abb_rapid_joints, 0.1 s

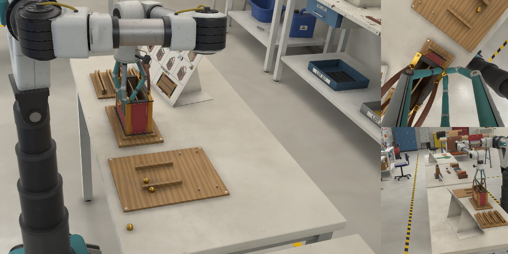R joints 92 19 -101 117 -94 80 100, 314 38 157, 0 0 -100, -100 4 0, 11, tips 0 -13 197, 9 4 198, -8 8 199. Torso joints 478. Base. Camera -138 -1256 909, 41 75 -53, 90 -43 8
MoveAbsJ [91.7,19.4,-101.3,117.4,-93.8,79.9,100.4], vmax, fine, tool0;
g_MoveTo 10.6;
Set_thumb [0.0,-13.4,196.9];
Set_index [9.0,4.1,198.0];
Set_middle [-8.3,8.2,199.1];
Set_torso [478.4];
Set_base [0.0,0.0,0.0];

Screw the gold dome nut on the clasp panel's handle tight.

MoveAbsJ [92.4,19.3,-101.3,117.4,-93.2,79.6,107.1], vmax, fine, tool0;
g_MoveTo 27.3;
Set_thumb [0.0,7.4,189.5];
Set_index [-25.4,-8.4,181.0];
Set_middle [22.6,-15.4,181.2];
Set_torso [475.6];
